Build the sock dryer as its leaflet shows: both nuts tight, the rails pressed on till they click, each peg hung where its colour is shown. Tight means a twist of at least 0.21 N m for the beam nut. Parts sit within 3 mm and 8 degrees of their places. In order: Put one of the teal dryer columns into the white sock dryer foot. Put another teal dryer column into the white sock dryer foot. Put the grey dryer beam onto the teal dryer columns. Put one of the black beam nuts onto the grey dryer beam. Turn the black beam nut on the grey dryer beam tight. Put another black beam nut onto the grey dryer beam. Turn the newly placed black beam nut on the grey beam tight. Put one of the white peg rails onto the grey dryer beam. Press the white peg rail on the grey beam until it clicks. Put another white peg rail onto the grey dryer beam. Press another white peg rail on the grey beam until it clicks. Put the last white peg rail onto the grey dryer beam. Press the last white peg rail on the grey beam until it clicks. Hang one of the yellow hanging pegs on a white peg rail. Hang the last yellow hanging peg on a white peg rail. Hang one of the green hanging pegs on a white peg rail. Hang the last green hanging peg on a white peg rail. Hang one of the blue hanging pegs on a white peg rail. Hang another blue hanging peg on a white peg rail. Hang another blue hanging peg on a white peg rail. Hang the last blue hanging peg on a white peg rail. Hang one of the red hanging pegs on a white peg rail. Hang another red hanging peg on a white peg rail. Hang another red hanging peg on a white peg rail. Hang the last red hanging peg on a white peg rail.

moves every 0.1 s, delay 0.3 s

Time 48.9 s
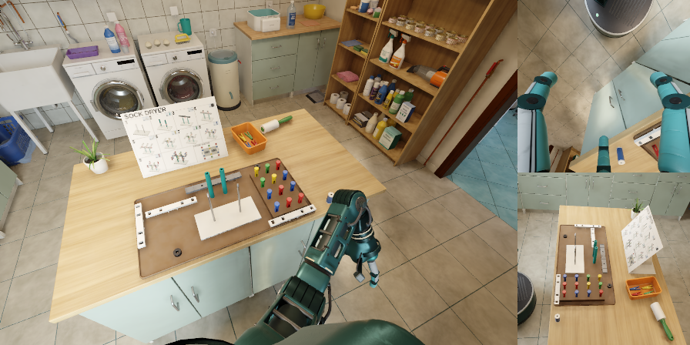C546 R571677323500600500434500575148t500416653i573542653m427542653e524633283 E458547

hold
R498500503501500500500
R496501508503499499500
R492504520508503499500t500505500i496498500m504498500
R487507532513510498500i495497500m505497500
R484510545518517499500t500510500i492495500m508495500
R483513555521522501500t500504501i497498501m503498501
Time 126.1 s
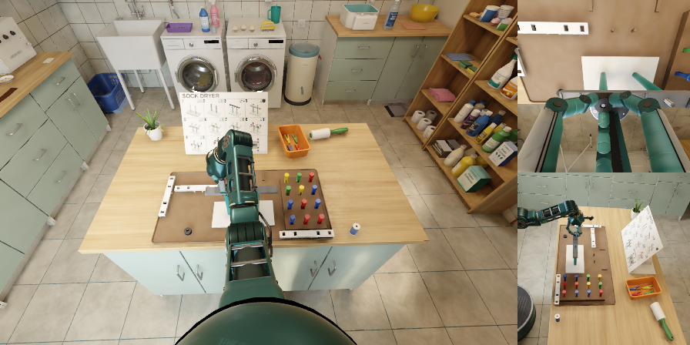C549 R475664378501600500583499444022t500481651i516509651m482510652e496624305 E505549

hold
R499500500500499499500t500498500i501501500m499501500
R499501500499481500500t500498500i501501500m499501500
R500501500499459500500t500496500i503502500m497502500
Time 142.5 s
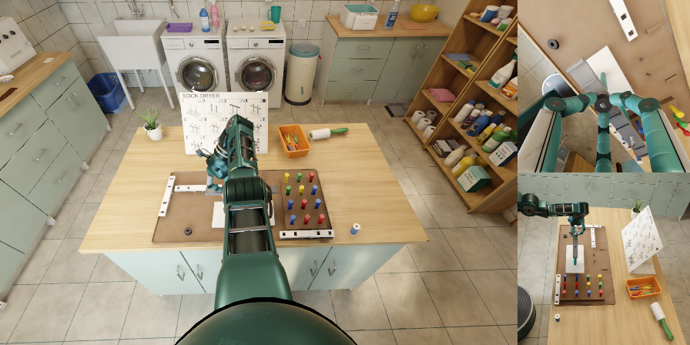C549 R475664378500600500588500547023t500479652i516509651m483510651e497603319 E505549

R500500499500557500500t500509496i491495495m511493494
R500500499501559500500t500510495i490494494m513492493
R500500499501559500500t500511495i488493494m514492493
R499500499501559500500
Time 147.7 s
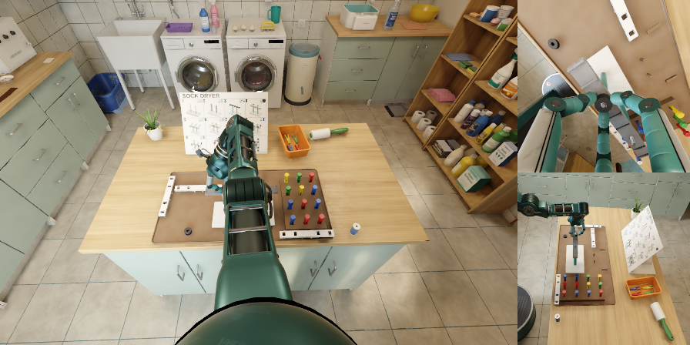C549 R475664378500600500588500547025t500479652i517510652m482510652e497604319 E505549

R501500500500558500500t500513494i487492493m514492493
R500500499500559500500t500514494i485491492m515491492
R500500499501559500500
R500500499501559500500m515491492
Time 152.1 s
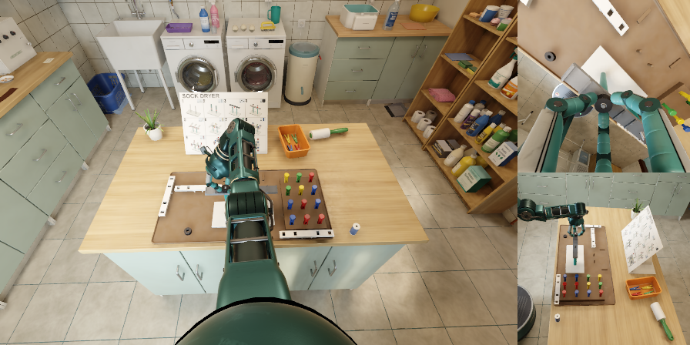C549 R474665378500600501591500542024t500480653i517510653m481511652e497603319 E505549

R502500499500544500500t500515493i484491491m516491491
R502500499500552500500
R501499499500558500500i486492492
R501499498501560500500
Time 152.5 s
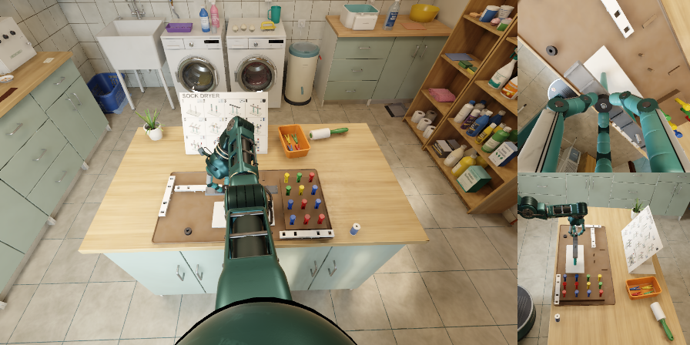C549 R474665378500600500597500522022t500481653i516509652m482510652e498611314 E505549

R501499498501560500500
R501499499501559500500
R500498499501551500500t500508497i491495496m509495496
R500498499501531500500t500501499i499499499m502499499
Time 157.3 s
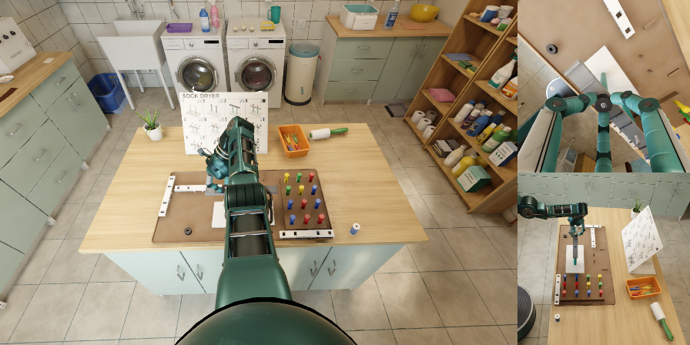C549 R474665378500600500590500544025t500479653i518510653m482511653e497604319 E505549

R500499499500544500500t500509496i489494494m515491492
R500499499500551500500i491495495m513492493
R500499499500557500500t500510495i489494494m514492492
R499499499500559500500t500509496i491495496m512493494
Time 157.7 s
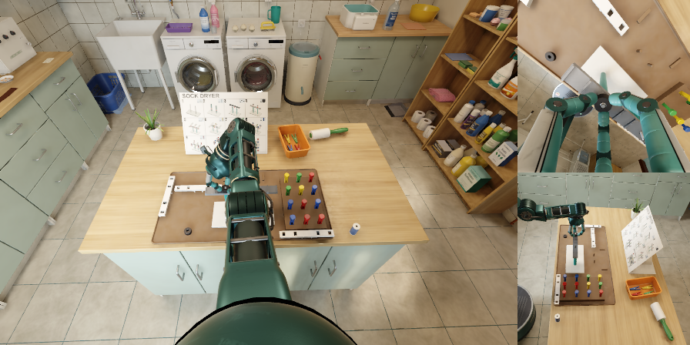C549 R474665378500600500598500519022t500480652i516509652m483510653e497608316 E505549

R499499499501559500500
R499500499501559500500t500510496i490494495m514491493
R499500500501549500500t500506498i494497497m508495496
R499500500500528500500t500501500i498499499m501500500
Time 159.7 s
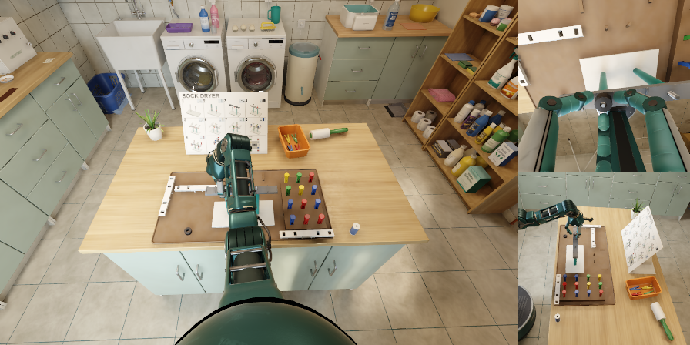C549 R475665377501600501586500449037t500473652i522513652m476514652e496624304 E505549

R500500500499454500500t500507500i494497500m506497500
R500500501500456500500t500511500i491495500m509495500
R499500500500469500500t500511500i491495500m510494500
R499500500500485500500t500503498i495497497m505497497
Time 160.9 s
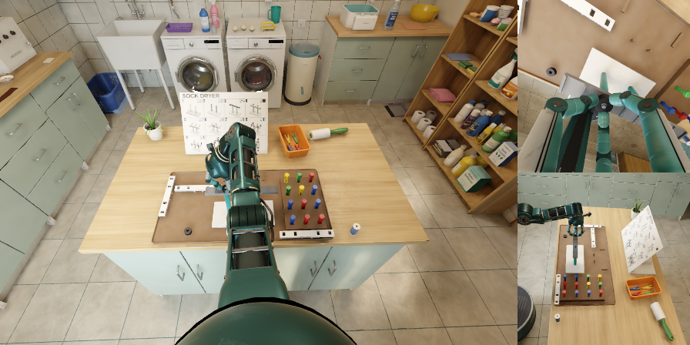C549 R475665377501600499598499481021t500482651i517510651m484509651e498618309 E505549

R498500500501541501500t500524487i476486482
R498499500501522500500
hold
Rt500522488i473484481m524486483
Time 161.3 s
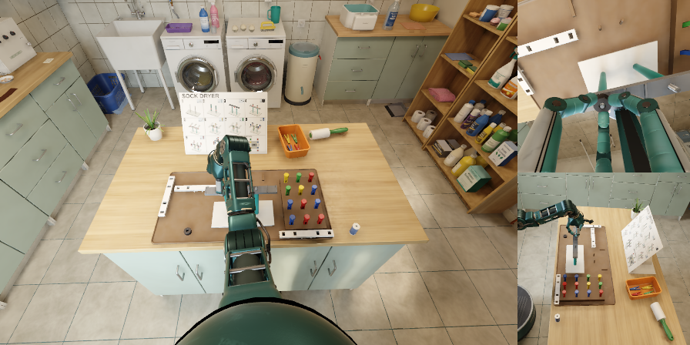C549 R474665377499600500568500426021t500481651i515509651m483510651e496625303 E505549

hold
R500499501500508499500
R500499501500521499500
R500499501500524500500
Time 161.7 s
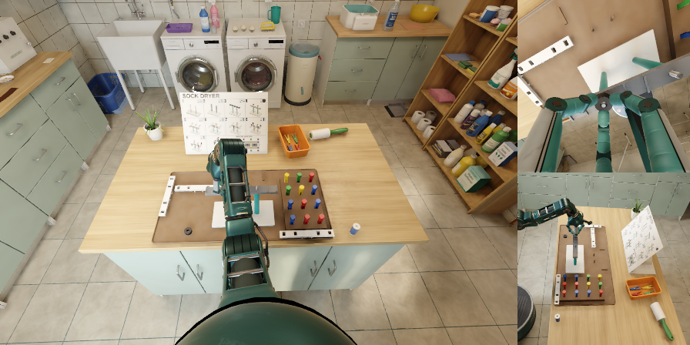C549 R474665377499600500559500419021t500481651i516509651m485509651e495627301 E505549

R500499501500515500500
Ri476485483m526484482
hold
Ri477485483m527484481
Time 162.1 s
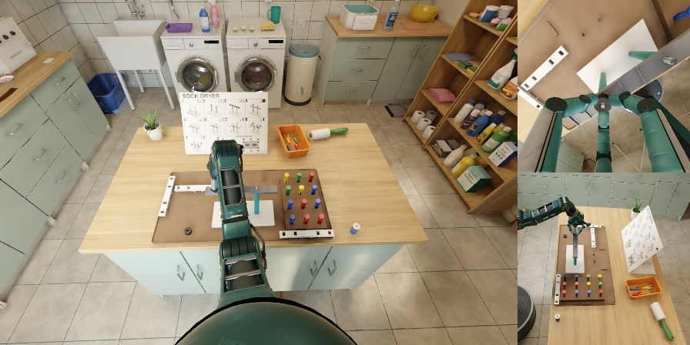C549 R475665377500600500539500408020t500481651i514508650m483510651e493628300 E505549

Rt500512494i487492492m514491492
R498499500t500499500i499500500m501500500
R498495500i501500500m499500500
R498488500t500499500i501501500m499501500
R495481498500498500500t500499500i501501500
R491477494500494500500t500497500i505503500m497502500
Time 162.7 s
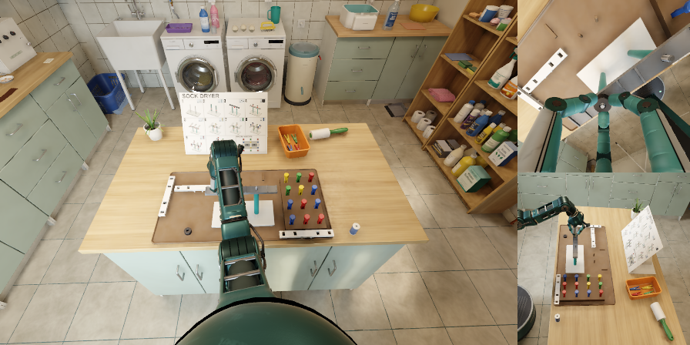C549 R475665377500600500537500407022t500480651i515509651m482510651e493628300 E505549

R481480487500490500500t500496501i505503501m497502501
R468490478500488500500i505503501m497502501
R459506472499487500500t500498501
R456522473499487500500i502501501
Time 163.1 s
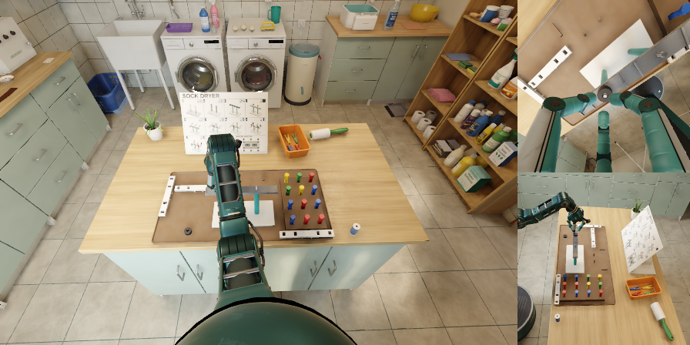C549 R472656376500600501542501409028t500477651i518510651m480511651e491627301 E505549

R457536477499489500500t500499500m499501500
R459545484500493500500
R464550488500495500500
R470554490500497501500i501500500
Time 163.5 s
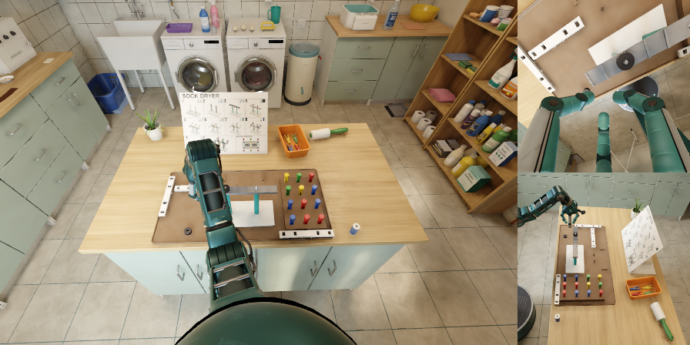C549 R455661365500600500558500418034t500475653i522513652m478513652e485631294 E505549

R474555491500498501500
R478553492501498501500
R484544495501497501500
R492532497501497500500
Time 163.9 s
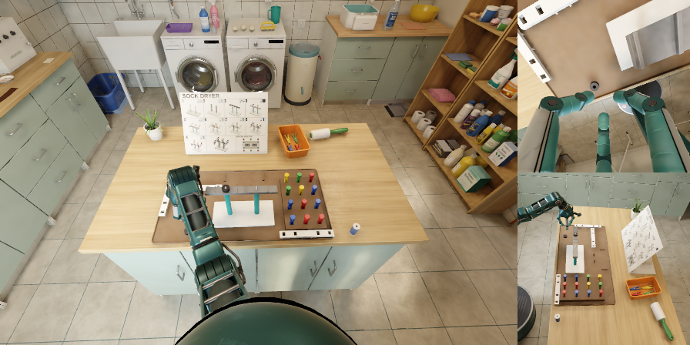C549 R442679360501600500563499422035t500474652i522513652m477513652e481633289 E505549

R497518500
R500507500
R501501501500500501500
hold
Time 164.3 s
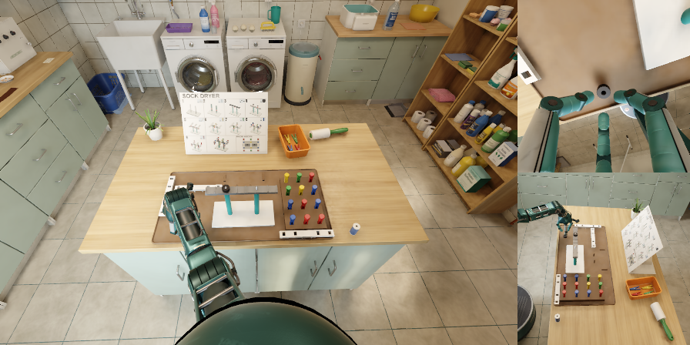C549 R435698358501600500566499425036t500474652i523513652m477513652e479633288 E505549

hold
R500509500
R500517499
R500520499
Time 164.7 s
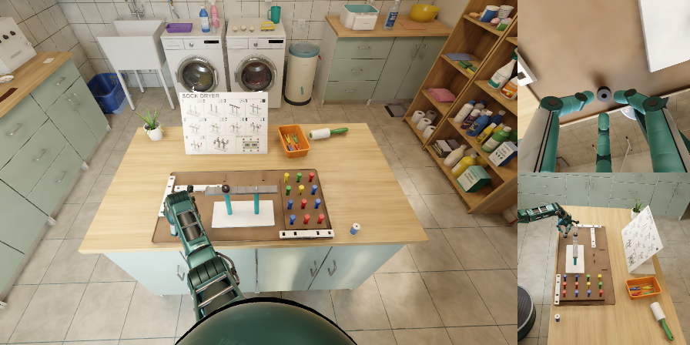C549 R435700358500600500566500425036t500474652i523513652m477513652e479633288 E505549

R500517500t500503500i498499500m502499500
R500512500t500508500i493496500m507496500
R501506500t500504500i497498500m503499500
Rt500505498i493496497m506496497
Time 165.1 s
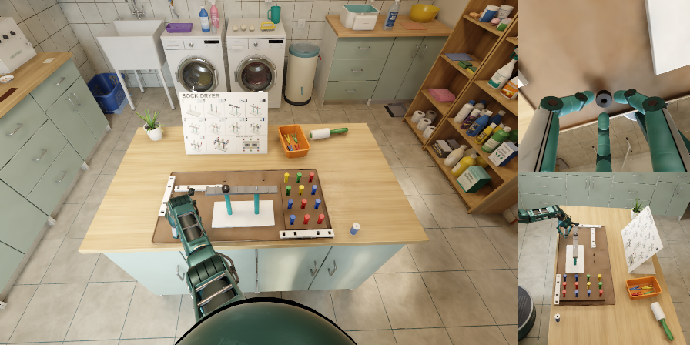C549 R435706358500600500566500425036t500474652i523513652m477513652e478631290 E505549

R500502499t500509496i486492494m512493494
R500498500t500513494i483490491m516491492
R500494500t500512495i484491492
R501494500
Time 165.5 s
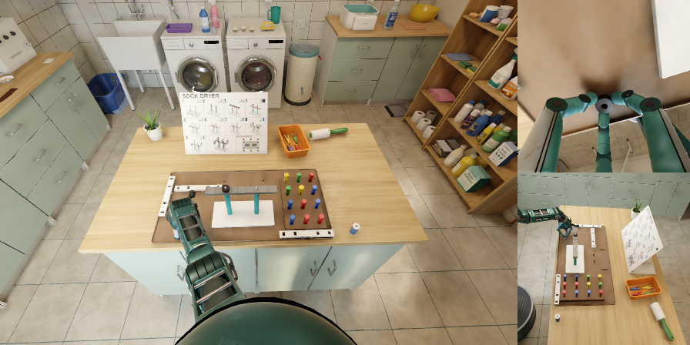C549 R435708358500600500566500425024t500480652i518511652m482510651e477631290 E505549

R501497499
Rm511493494
hold
Ri484490492m509494495
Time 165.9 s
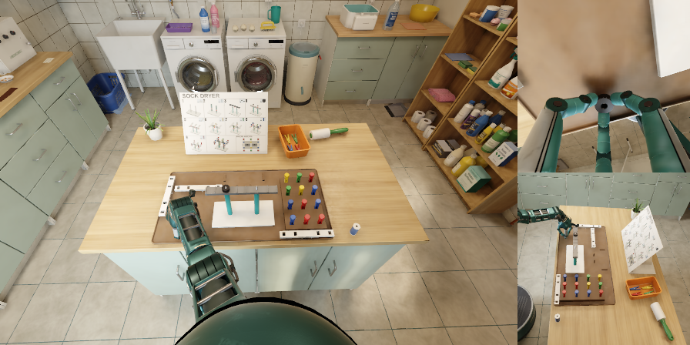C549 R435707358500600500566500425021t500480652i518510652m486508650e478632289 E505549

R499500500i486491493m507496497
R500497499t500506498i493494497m502499500e500495500
R500491499t500503499i492495496m505497498e500489500
R499486500t500504498i491495495m507496496e500484500
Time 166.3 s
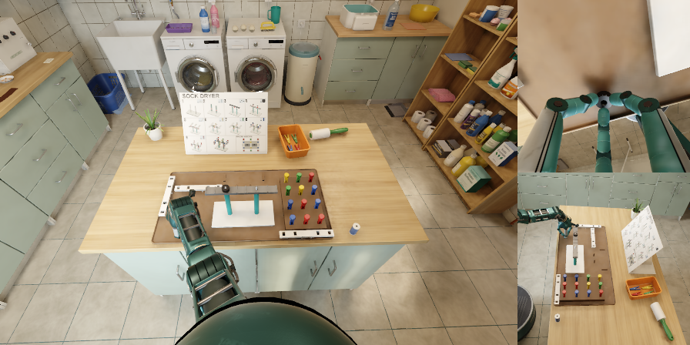C549 R435706358500600500566500425013t500486650i514508650m488507649e478632290 E505549

R500487500t500503498i493496496m505497497e500487500
hold
hold
hold
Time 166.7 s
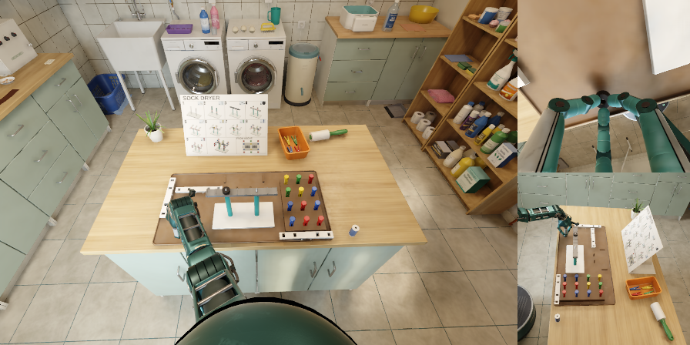C549 R435706358500600500566500425013t500485650i513508650m487507650e478632289 E505549

hold
hold
R504493501
R509485501500499500500
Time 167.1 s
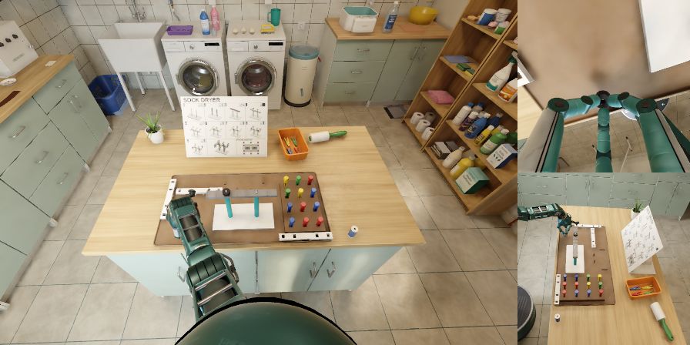C549 R435706358500600500566500425014t500485650i513508650m487507650e478632289 E505549

R518475501500495500500
R526466501500490500500
R533457503500487500500t500504498i493496496m506496496
R536453504500484500500t500506497i491495495m508495495
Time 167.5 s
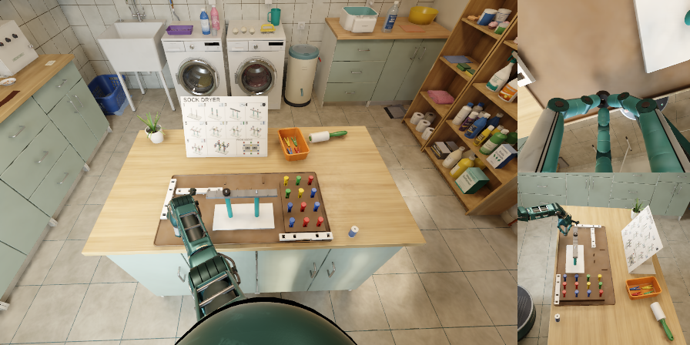C549 R437704358500600500567500426014t500485650i513508650m487507650e480633288 E505549

R539452508499482500500t500507497i490494495m509495495
R541454511499480499500t500508496i489494494m510494494
R544456516499478499500
R547459518499476500500
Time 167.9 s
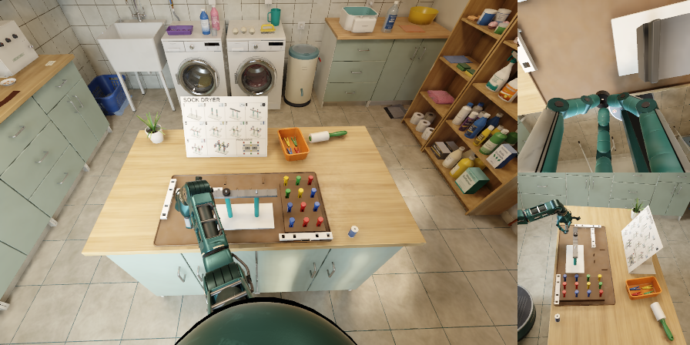C549 R449687359500600501579501438013t500484650i513507650m487507650e487636287 E505549

R551464522499474500500
R553470524499472500500
R555478526499471499500
R555486524499471499500
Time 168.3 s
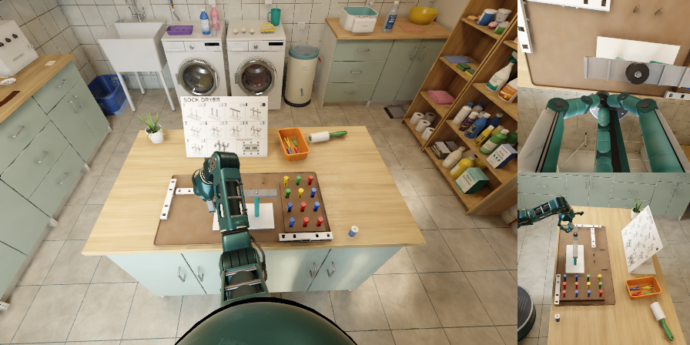C549 R470667366500600501595501470013t500484650i513507650m488507650e498628300 E505549

R550498519500473500500
R541508513500476500500
R526513506500481500500
R512512502500487500500
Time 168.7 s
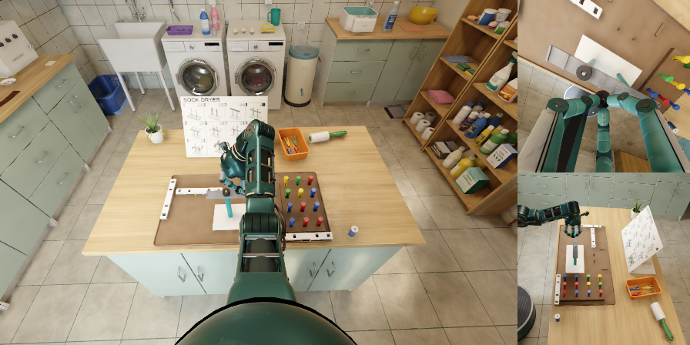C549 R490659375500600500600500506013t500484650i513507650m488507650e506616311 E505549

R503508500
R500503501500498499500
hold
hold
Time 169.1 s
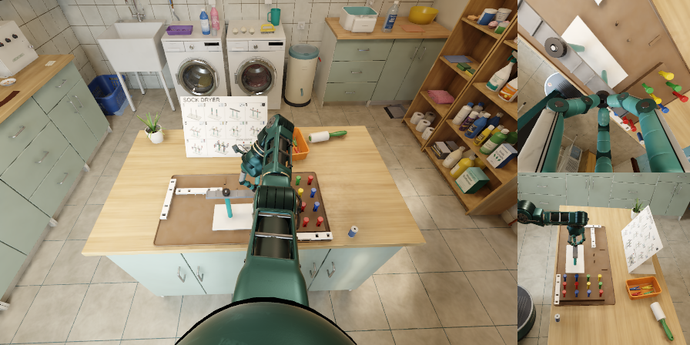C549 R502663378499600500594501534013t500484650i513507650m488507650e512605318 E505549

R501498500500500501500
R502497501
R502498501499500501500
R500501501
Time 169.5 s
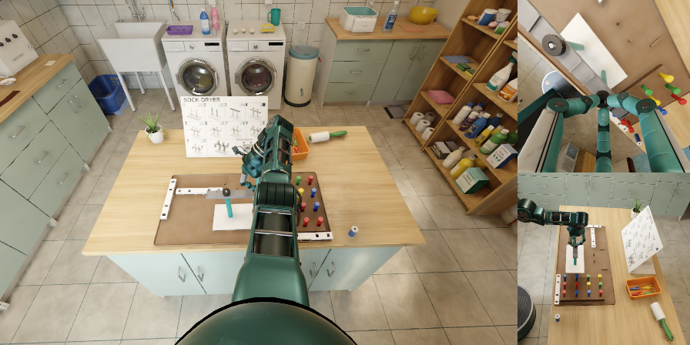C549 R502664378500600500593500535013t500484650i513507650m488507650e512604319 E505549

R499505500
R499507500
hold
hold
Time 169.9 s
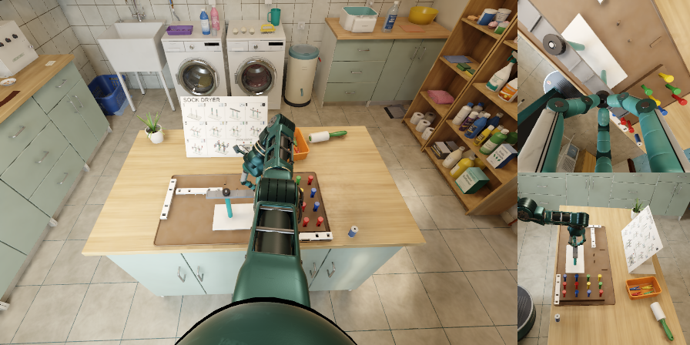C549 R503664379499600499593502536013t500484650i513507650m488507650e513602320 E505549

hold
R500502499
R499503499500503500500
R499503500501517499500
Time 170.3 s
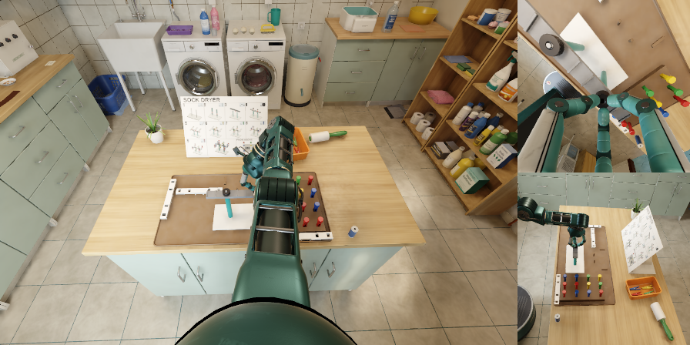C549 R503666379499600499593501536013t500484650i513507650m488507650e512601320 E505549

R498501500501531499500
R498501500501541499500
R498500501501550500500
R499502500500557500500t500503500i495497498m505497498
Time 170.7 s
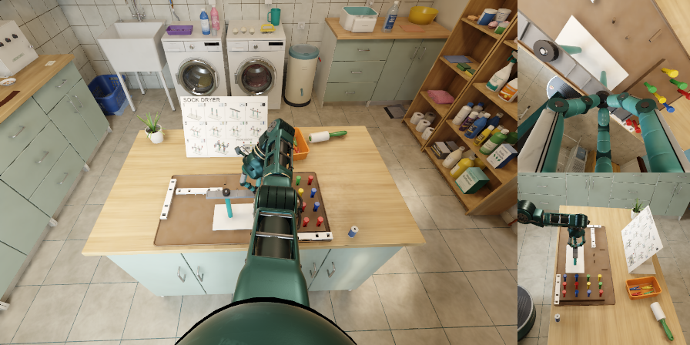C549 R502667378500600500599500513013t500484650i513507650m487507650e512610315 E505549

R499501499500560500500t500490505i509505506m491505506
R499500499500560500500t500491505i508505505m492505505
R499500499500560500500t500498502i500500501m499500501
R499503499500554500500t500504499i496497498m505497498
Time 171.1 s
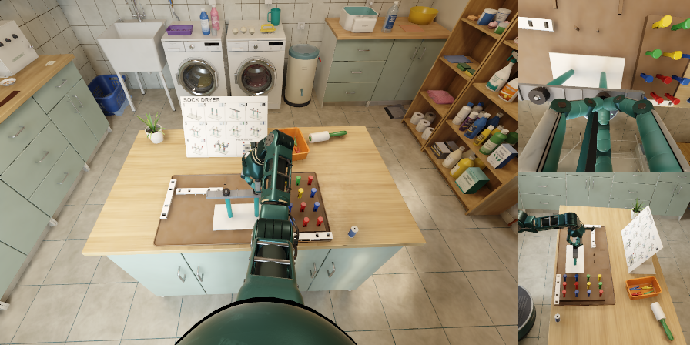C549 R502667378500600500580499440002t500490648i507504648m492504648e510624304 E505549

R499507500501533500500t500500499i500500499m501500499
R500508501500513499500t500491501i510506502m491505502
R501508500t500486502i515509504m485509504
R501507500499493499500i517510505m484509505
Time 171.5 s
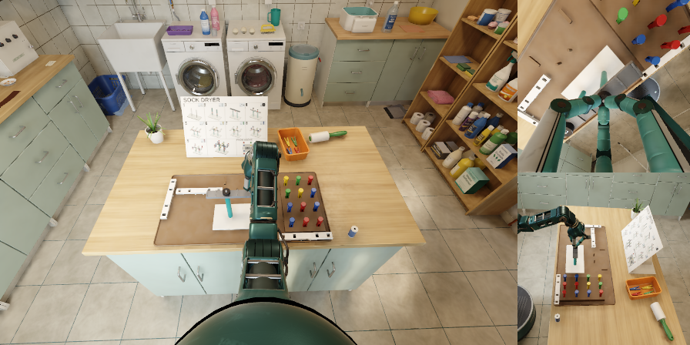C549 R502667378499600500524500403005t500487650i508505649m491505649e506629299 E505549

R500508499499471499500t500495501i516510505m484509505
R501508498498451499500i516509505m484509505
R501508498498442500500i504503501m483510506
R502507498499440500500i498499500
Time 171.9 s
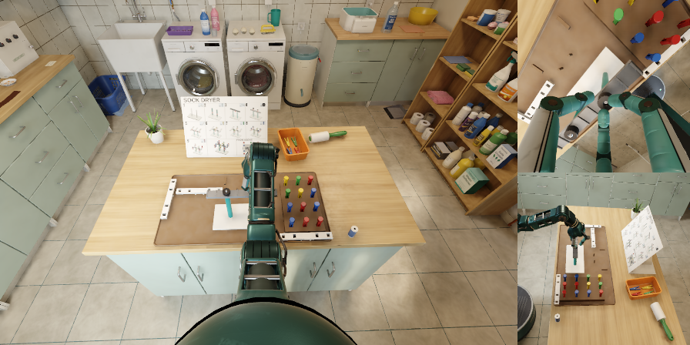C548 R502667379500600502534501406029t500474652i521512652m485509648e506629300 E505549

R501500501500440501500m501500500
R500498500500441501500t500504500i496498500m507496499
R499498500500445501500t500510500i493496500m512493499
R499499500500450501500t500505500i490494500m512493499
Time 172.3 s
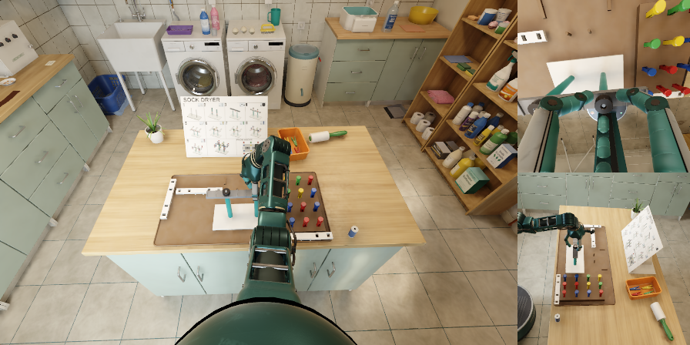C549 R502669378501600500593499463044t500473653i525514653m470517654e511621307 E505549

R499499500499465500500t500506500i494497500m510494500
R500499500499483500500t500501499i494497499m506497499
R501500500500509500500t500506498i495497497m505497497
R501500500500531500500t500510495i490494494m511494493
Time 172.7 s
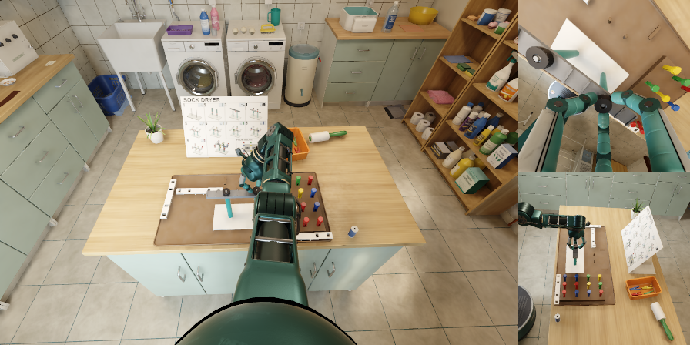C549 R502669379500600501596500527026t500479653i518510653m481511653e512609316 E505549

R501500500500545500500t500515493i485491491m516490490
R501500500500553500500
R500500499501558500500
R500500499501560500500
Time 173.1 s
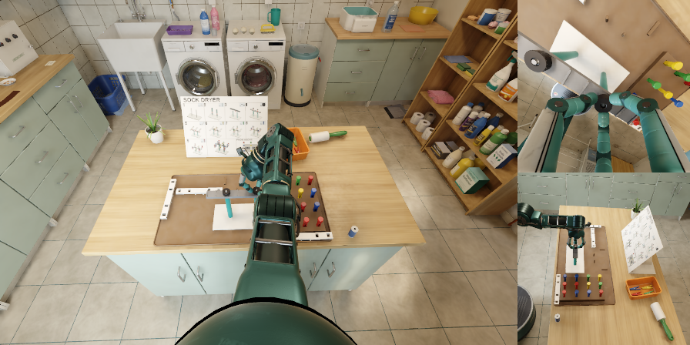C549 R502669379500600500600500497022t500481652i516509652m482510652e512614313 E505549

R499500499500561500500m516490491
R499500499500560500500
R499500499501551500500t500508496i491494495m510494495
R499500499501531500500t500501499i498499499m502499499
